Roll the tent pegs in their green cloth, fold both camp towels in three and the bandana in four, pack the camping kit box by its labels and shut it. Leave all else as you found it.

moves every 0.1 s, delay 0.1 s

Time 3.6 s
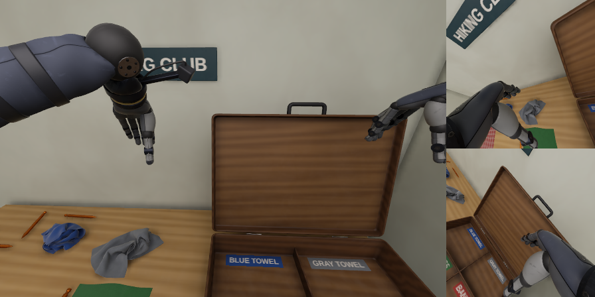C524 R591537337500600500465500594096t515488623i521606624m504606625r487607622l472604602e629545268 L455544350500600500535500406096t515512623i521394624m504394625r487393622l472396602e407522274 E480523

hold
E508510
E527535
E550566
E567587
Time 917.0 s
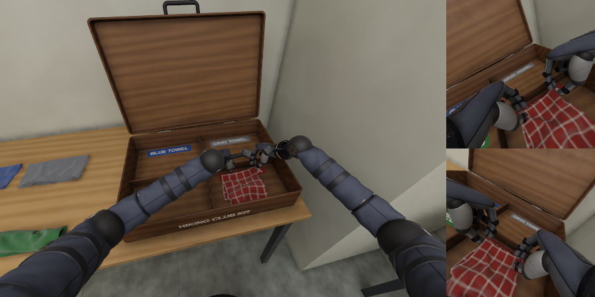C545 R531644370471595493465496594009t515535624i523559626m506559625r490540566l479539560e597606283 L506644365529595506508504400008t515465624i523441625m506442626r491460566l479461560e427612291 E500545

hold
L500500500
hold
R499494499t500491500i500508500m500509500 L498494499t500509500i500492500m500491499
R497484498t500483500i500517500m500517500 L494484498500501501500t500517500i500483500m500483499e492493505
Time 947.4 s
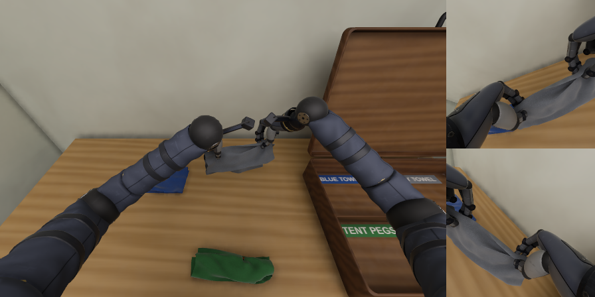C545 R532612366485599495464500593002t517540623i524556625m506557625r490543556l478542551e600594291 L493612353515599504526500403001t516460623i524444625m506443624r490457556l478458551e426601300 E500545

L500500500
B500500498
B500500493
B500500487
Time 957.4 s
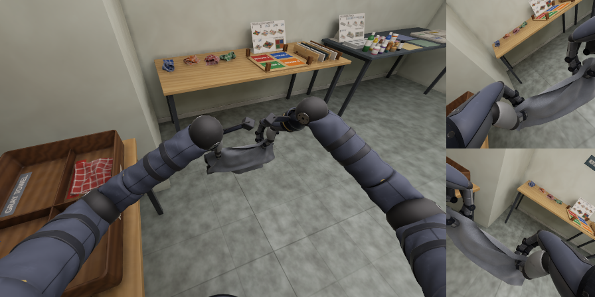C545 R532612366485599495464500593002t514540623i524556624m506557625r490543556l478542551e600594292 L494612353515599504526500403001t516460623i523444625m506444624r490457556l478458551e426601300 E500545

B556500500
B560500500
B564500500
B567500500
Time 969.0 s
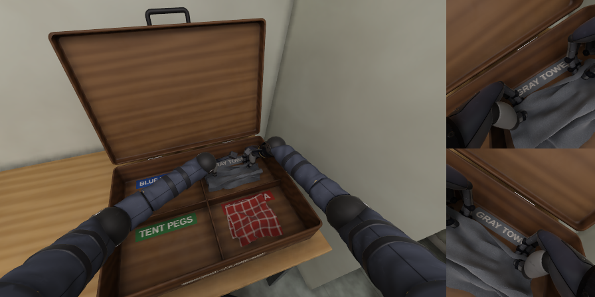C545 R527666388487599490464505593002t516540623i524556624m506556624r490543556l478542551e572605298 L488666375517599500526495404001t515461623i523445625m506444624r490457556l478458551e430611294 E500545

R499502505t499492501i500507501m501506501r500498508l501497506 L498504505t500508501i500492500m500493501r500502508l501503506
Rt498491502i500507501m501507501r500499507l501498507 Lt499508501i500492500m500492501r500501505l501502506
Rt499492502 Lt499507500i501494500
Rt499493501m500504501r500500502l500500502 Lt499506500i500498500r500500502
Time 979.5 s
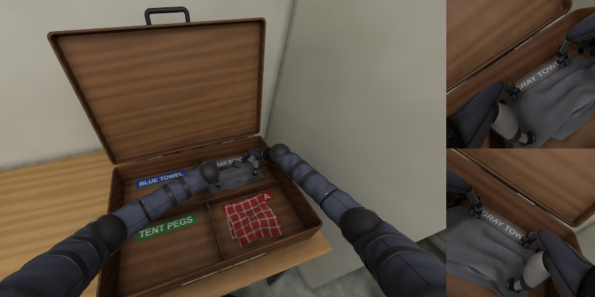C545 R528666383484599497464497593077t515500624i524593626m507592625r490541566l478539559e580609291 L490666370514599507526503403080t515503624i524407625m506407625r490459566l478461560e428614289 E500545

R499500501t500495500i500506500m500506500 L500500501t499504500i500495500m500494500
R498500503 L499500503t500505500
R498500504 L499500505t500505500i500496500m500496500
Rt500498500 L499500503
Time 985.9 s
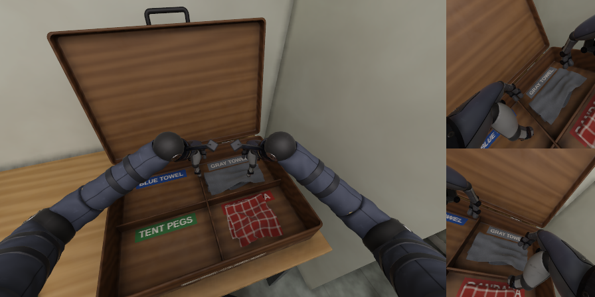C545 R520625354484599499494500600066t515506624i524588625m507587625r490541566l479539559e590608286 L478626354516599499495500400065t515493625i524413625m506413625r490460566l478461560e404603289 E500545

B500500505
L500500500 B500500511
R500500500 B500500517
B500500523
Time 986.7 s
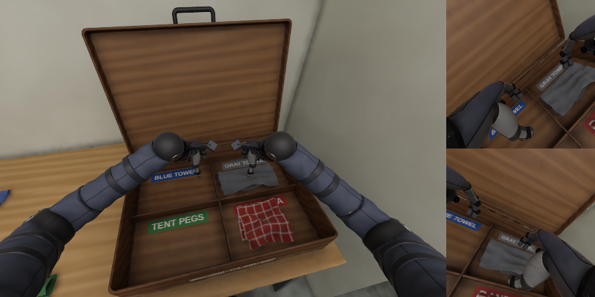C545 R519626354484599499494500600066t515506624i524588625m507587625r490541566l479539559e590608286 L478626354516599499495500400065t515493625i524413625m506413625r490460566l478461560e403603288 E500545

B500500548
B500500552
B500500556
B500500561
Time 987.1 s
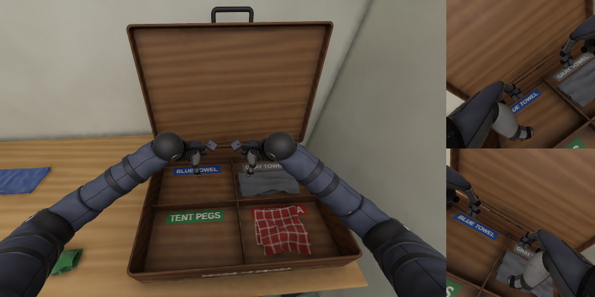C545 R520626354484599499494500600066t515506624i524588625m507587625r490541566l479539559e590608286 L478626354516599499495500400065t515493625i524413625m506413625r490460566l478461560e403603288 E500545

R499500500 B500500565
L499500499 B500500568
B500500571
B500500574
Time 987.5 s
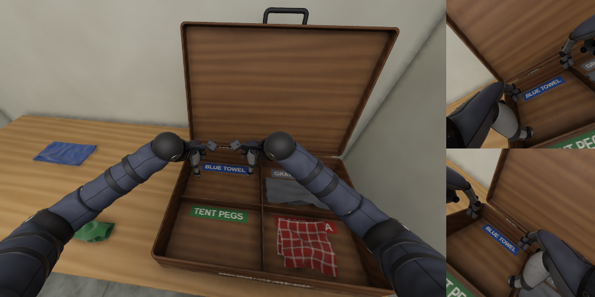C545 R519626354484599499494500600066t515506624i524588625m507587625r490541566l479539559e590608286 L478626354516599499495500400065t515493625i524413625m506413625r490460566l478461560e403603288 E500545

R500499499 B500500577
B500500579
B500500581
B500500583
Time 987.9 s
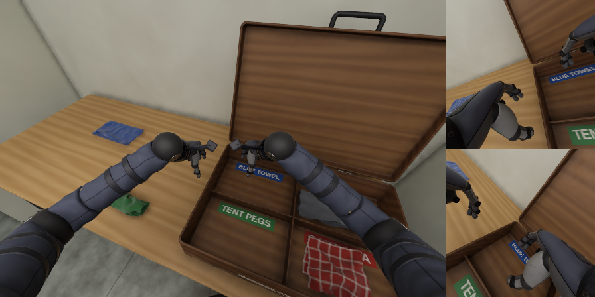C545 R519625354484599499494500600066t515506624i524588625m507587625r490541566l479539559e590608286 L478626354516599499495500400065t515493625i524413625m506413625r490460566l478461560e403603288 E500545

B500500585
B500500585
B500500585
B500500585
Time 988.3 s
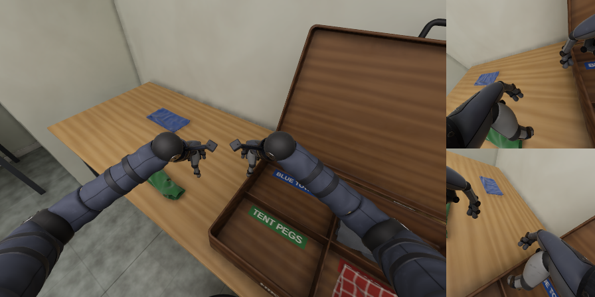C545 R519625354484599499494500600066t515506624i524588625m507587625r490541566l479539559e590608286 L478626354516599499495500400065t515493625i524413625m506413625r490460566l478461560e403603288 E500545

B500500585
B500500585
B500500584
B500500582
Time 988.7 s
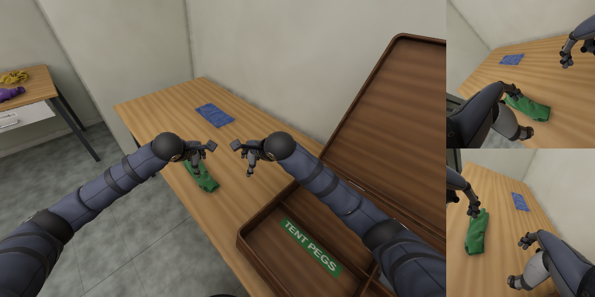C545 R519625354484599499494500600066t515506624i524588625m507587625r490541566l479539559e590608286 L478626354516599499495500400065t515493625i524413625m506413625r490460566l478461560e403603288 E500545

B500500580
B500500578
B500500575
B500500572
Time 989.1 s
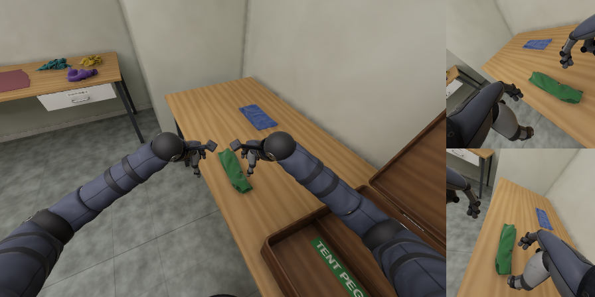C545 R519625354484599499494500600066t515506624i524588625m507587625r490541566l479539559e590608286 L478626354516599499495500400065t515493625i524413625m506413625r490460566l478461560e403603288 E500545

B500500569
B500500566
B500500562
B500500558
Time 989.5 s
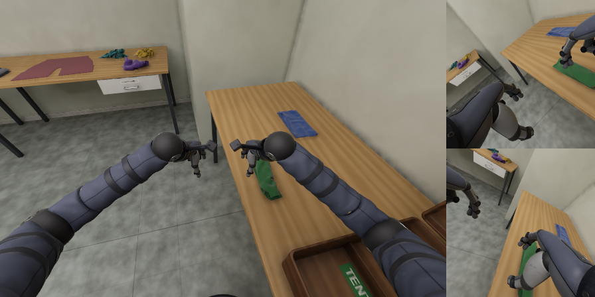C545 R519625354484599499494500600066t515506624i524588625m507587625r490541566l479539559e590608286 L478626354516599499495500400065t515493625i524413625m506413625r490460566l478461560e403603288 E500545

B500500553
B500500549
L501500500 B500500544
B500500539
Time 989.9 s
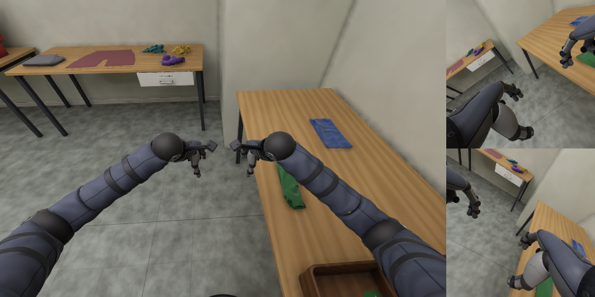C545 R519625354484599499494500600066t515506624i524588625m507587625r490541566l479539559e590608286 L478626354516599499495500400065t515493625i524413625m506413625r490460566l478461560e403603288 E500545

R501500500 B500500534
L501499500 B500500529
B500500524
R501500499 B500500518
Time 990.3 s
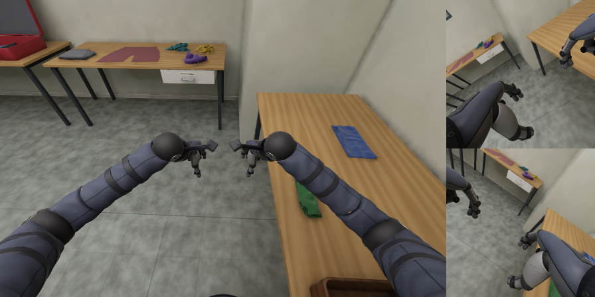C545 R519625354484599499494500600066t515506624i524588625m507587625r490541566l479539559e590608286 L478626354516599499495500400065t515493625i524413625m506413625r490460566l478461560e403603288 E500545

R502500499 L501500500 B500500512
B500500506
B501500502
R500500500 B505500500
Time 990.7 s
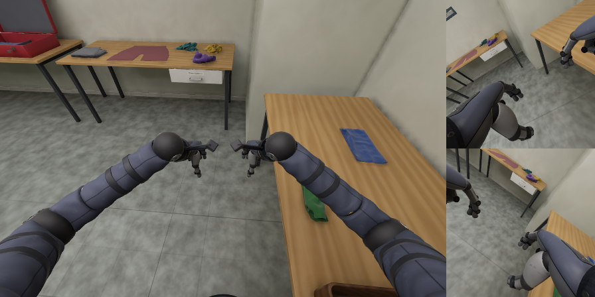C545 R520625354484599499494500600066t515506624i524588625m507587625r490541566l479539559e590608286 L478626354516599499495500400065t515493625i524413625m506413625r490460566l478461560e404603289 E500545

B511500500
B517500500
B522500499
B528500499
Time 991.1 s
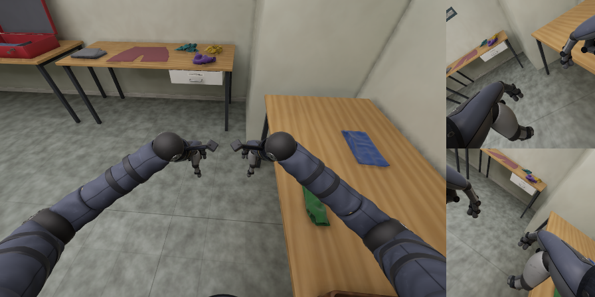C545 R520625354484599500494500600066t515506624i524588625m507587625r490541566l479539559e590609286 L478626354516599499495500400065t515493625i524413625m506413625r490460566l478461560e404603289 E500545

B534500500
B539500500
B544500500
B549500500
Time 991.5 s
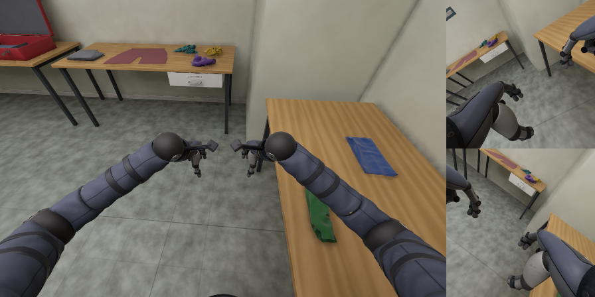C545 R520625354484599500494500600066t515506624i524588625m507587625r490541566l479539559e590609286 L478626354516599499495500400065t515493625i524413625m506413625r490460566l478461560e404603289 E500545

B554500500
B557500500
B561500500
B564500500
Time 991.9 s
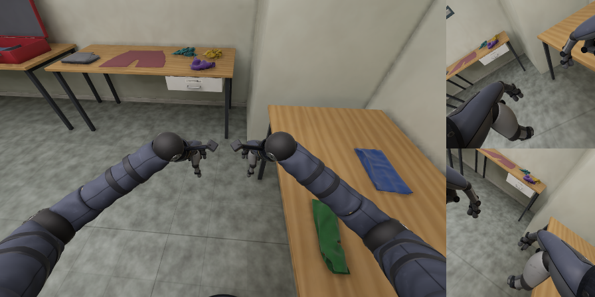C545 R520625354484599499494500600066t515506624i524588625m507587625r490541566l479539559e590609286 L478626354516599499495500400065t515493625i524413625m506413625r490460566l478461560e403603289 E500545

B566500500
B569500500
B571500500
B572500500
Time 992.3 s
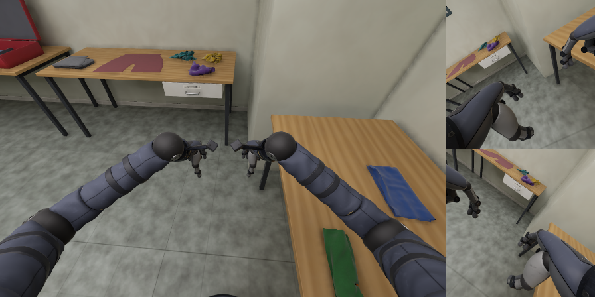C545 R520625354484599499494500600066t515506624i524588625m507587625r490541566l479539559e590609286 L478626354516599499495500400065t515493625i524413625m506413625r490460566l478461560e404603289 E500545

B572500500
B573500500
B573500500
B572500500
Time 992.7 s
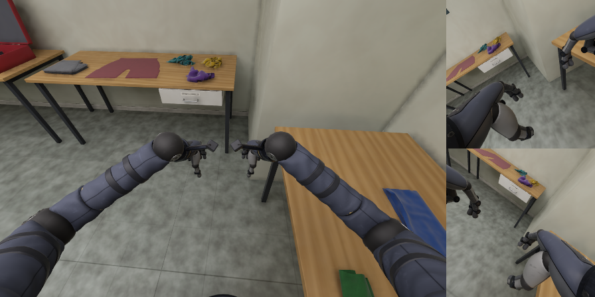C545 R520625354484599499494500600066t515506624i524588625m507587625r490541566l479539559e590608286 L478626354516599499495500400065t515493625i524413625m506413625r490460566l478461560e404603289 E500545

B571500500
B569500500
B567500500
B564500500
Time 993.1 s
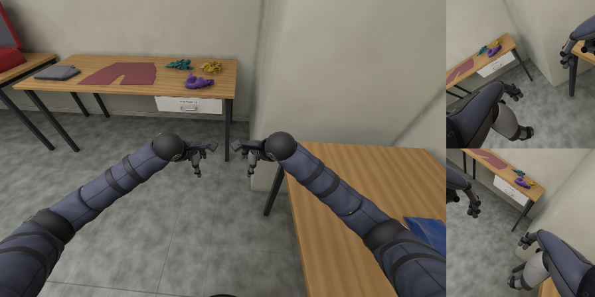C545 R520626354484599499494500600066t515506624i524588625m507587625r490541566l479539559e590608286 L478626354516599499495500400065t515493625i524413625m506413625r490460566l478461560e404603288 E500545

B561500500
B558500500
B554500500
B550500500
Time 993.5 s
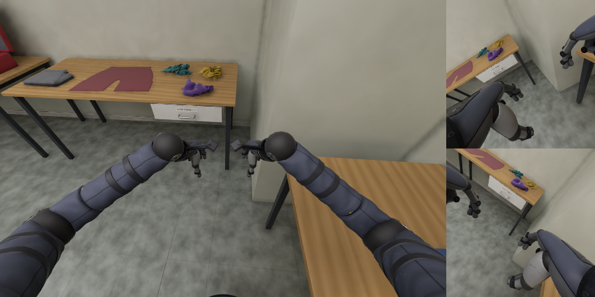C545 R520626354484599499494500600066t515506624i524588625m507587625r490541566l479539559e590608286 L478626354516599499495500400065t515493625i524413625m506413625r490460566l478461560e404603288 E500545

B545500500
B540500500
B535500500
B529500500
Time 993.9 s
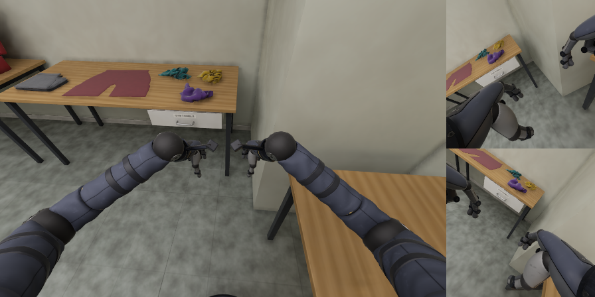C545 R520626354484599499494500600066t515506624i524588625m507587625r490541566l479539559e590608286 L478626354516599499495500400065t515493625i524413625m506413625r490460566l478461560e404603288 E500545

B523500500
B518500500
B512500500
B506500500
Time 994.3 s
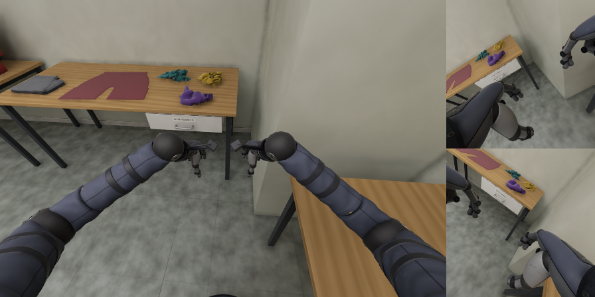C545 R520626354484599499494500600066t515506624i524588625m507587625r490541566l479539559e590608285 L478626354516599499495500400065t515493625i524413625m506413625r490460566l478461560e404603288 E500545

B502500498
B501500494
B502500487
B504500480
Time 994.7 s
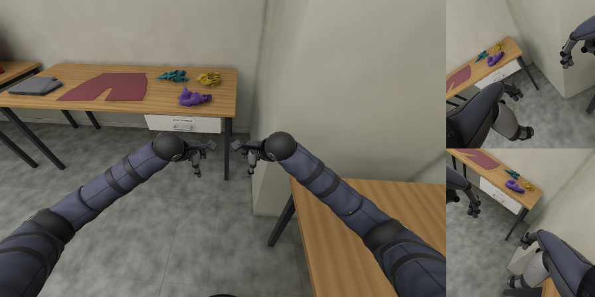C545 R520625354484599500494500600066t515506624i524588625m507587625r490541566l479539559e591609286 L478626354516599499495500400065t515493625i524413625m506413625r490460566l478461560e404603289 E500545

B506500473
L502500501 B507500468
R501500500 B508500462
B509500456
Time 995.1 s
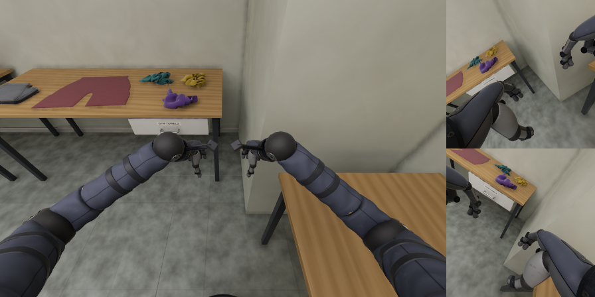C545 R520626354484599499494500600066t515506624i524588625m507587625r490541566l479539559e590608286 L478626354516599499495500400065t515493625i524413625m506413625r490460566l478461560e404603289 E500545

R501500500500501500500 B510500451
R501500500 B511499446
R501500500 B512499441
L501500500 B513499436
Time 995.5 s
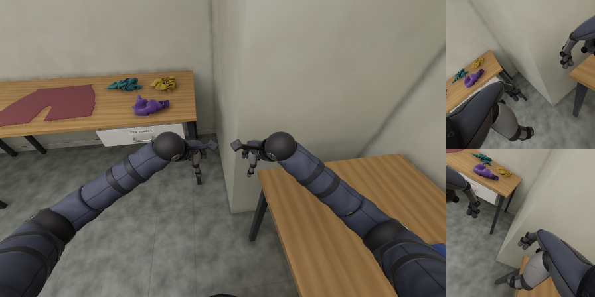C545 R520625354484599499495500600066t515506624i524588625m507587625r490541566l479539559e591609286 L479626354516599499495500400065t515493625i524413625m506413625r490460566l478461560e404603289 E500545

B514499433
L501500500 B515499429
B516499426
R501500500 B516499423
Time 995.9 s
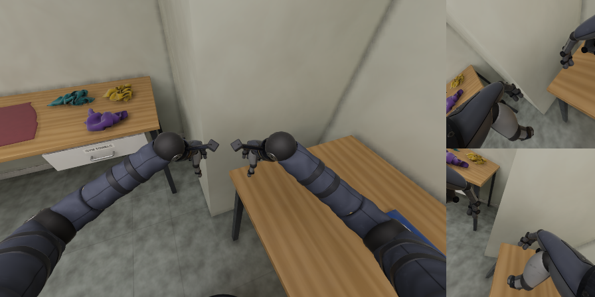C545 R520625354484599499495500600066t515506624i524588625m507587625r490541566l479539559e591608286 L479626354516599499495500400065t515493625i524413625m506413625r490460566l478461560e404603289 E500545

B516499420
B517499418
B518498417
B518498416
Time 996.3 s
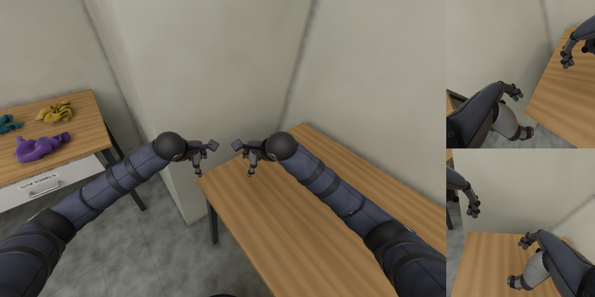C545 R520625354484599499495500600066t515506624i524588625m507587625r490541566l479539559e591608286 L479626354516599499495500400065t515493625i524413625m506413625r490460566l478461560e404603289 E500545

L501500500 B517498417
B517498417
B517498417
B517498419
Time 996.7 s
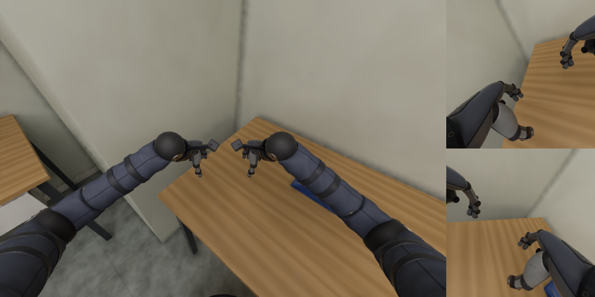C545 R520625354484599499495500600066t515506624i524588625m507587625r490541566l479539559e591608286 L479626354516599499495500400065t515493625i524413625m506413625r490460566l478461560e404603289 E500545

B517498421
B516498423
B516498425
B515499428
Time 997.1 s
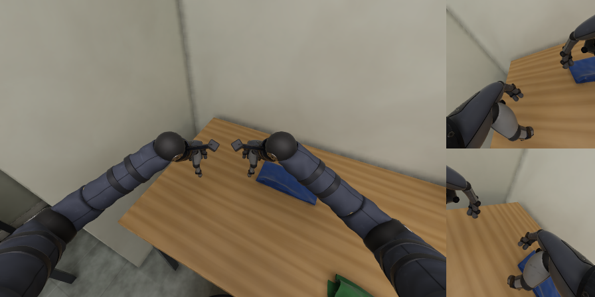C545 R520625354484599499495500600066t515506624i524588625m507587625r490541566l479539559e591608286 L479626354516599499495500400065t515493625i524413625m506413625r490460566l478461560e404603289 E500545

B514499432
L499500499 B513499435
B513499438
B512499443
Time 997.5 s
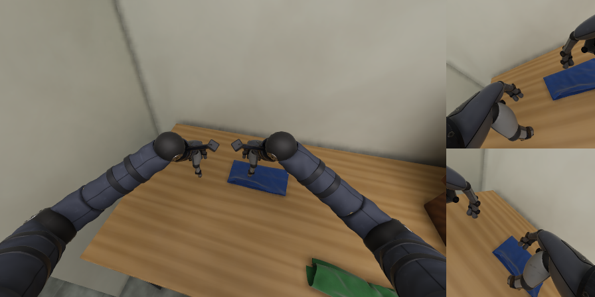C545 R520625354484599499495500600066t515506624i524588625m507587625r490541566l479539559e591608286 L479626354516599499495500400065t515493625i524413625m506413625r490460566l478461560e404603289 E500545

R499500500 B510499449
B509499454
L499499499 B508499459
B507499465
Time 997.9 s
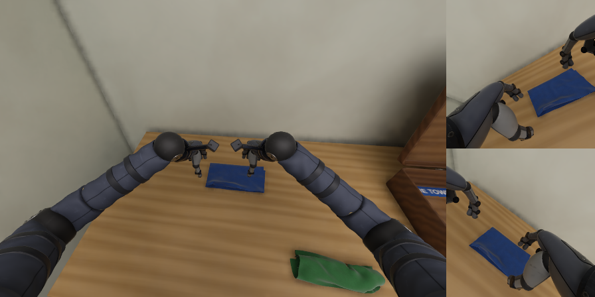C545 R520626354484599499495500600066t515506624i524588625m507587625r490541566l479539559e590609286 L479626354516599499495500400065t515493625i524413625m506413625r490460566l478461560e404603289 E500545

B506499472
B505499478
B503499484
R498499499 L498500499 B502499490
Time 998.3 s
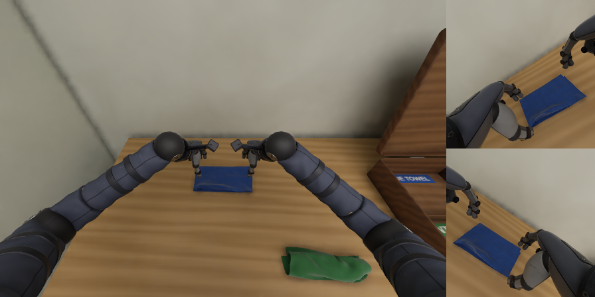C545 R520626354484599499495500600066t515506624i524588625m507587625r490541566l479539559e590609286 L478626354516599499495500400065t515493625i524413625m506413625r490460566l478461560e404603288 E500545

R498499499
hold
hold
hold
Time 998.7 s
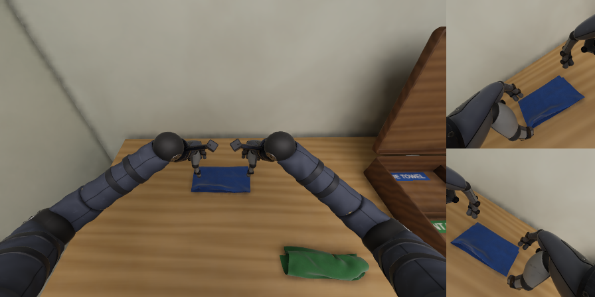C545 R520625354484599499495500600066t515506624i524588625m507587625r490541566l479539559e590609286 L478626354516599499495500400065t515493625i524413625m506413625r490460566l478461560e404603288 E500545

R500502502 L500501502 B500500500
R499510511 L499510510
R497519520 L498519520
R496523525500499500500 L497523525
